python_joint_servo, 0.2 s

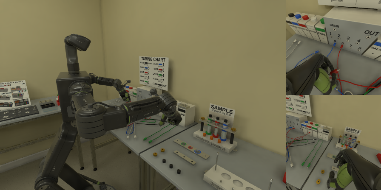R joints 88 91 -86 101 119 -56 -4, 424 -380 1070, -11 43 -90, 97 26 0, 17, tips 17 25 106, 17 69 108, 7 44 74, -10 41 66, -21 39 60. L joints 59 73 -70 122 50 -74 124, 460 301 966, 23 -46 -86, -50 -82 30, 2, tips 18 -34 106, 18 -57 108, 6 -45 63, -10 -43 56, -22 -42 51. Torso joints 473. Base. Camera 26 -1007 1445, 38 88 -28, 92 -40 -1
right.servo_j([1.528, 1.585, -1.504, 1.771, 2.073, -0.978, -0.066])
right.gripper.move(0.017)
right.move_thumb(0.017, 0.025, 0.106)
right.move_index(0.017, 0.069, 0.108)
right.move_middle(0.007, 0.044, 0.074)
right.move_ring(-0.010, 0.041, 0.066)
right.move_little(-0.021, 0.039, 0.060)
left.servo_j([1.034, 1.267, -1.220, 2.133, 0.869, -1.289, 2.167])
left.gripper.move(0.002)
left.move_thumb(0.018, -0.034, 0.106)
left.move_index(0.018, -0.057, 0.108)
left.move_middle(0.006, -0.045, 0.063)
left.move_ring(-0.010, -0.043, 0.056)
left.move_little(-0.022, -0.042, 0.051)
torso.move(0.473)
base.move(0.000, 0.000, 0.000)

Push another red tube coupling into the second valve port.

right.move_thumb(0.017, 0.024, 0.107)
right.move_index(0.017, 0.070, 0.107)
right.move_ring(-0.010, 0.041, 0.065)
left.servo_j([1.039, 1.210, -1.195, 2.067, 0.871, -1.396, 2.337])
left.gripper.move(0.000)
left.move_thumb(0.019, -0.041, 0.103)
left.move_index(0.021, -0.049, 0.104)
left.move_middle(0.006, -0.045, 0.062)
left.move_ring(-0.010, -0.043, 0.055)
